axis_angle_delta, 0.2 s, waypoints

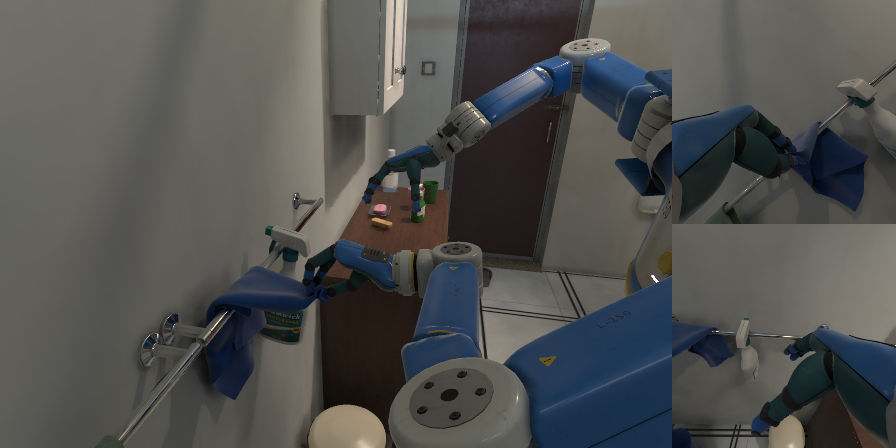R 554 -192 406, 12 56 -82, 98 -21 0, 96, tips 15 -12 123, 21 105 124, 4 106 126. L 595 95 352, 70 10 -71, -70 -9 -71, 2, tips 15 -37 124, 22 -53 126, 4 -55 124. Base. Camera 341 625 715, 35 -85 -39, -93 -38 -2

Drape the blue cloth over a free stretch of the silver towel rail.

right position: 0.0 0.0 0.0; gripper: 9.6; thumb: 0.0 0.0 0.0; index: 0.0 0.0 0.0; middle: 0.0 0.0 0.0
left position: -0.1 0.0 -4.1; rotation: 0.94 0.25 -0.22 0.1; gripper: 0.0; thumb: 0.4 -2.8 -1.3; index: -0.3 2.5 -1.3; middle: 0.0 0.5 -0.3
base: -0.1 0.0 0.0
